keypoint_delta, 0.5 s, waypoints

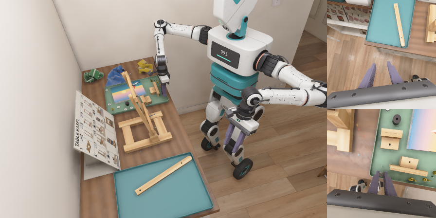R -83 998 1199, -2 100 -1, -30 0 95, 16. L 226 835 617, -21 97 -15, -55 0 83, 42. Base. Camera 1042, -6 69 72, 100 9 0

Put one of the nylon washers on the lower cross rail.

R547467444373458465376458457 L500500500 B500500500
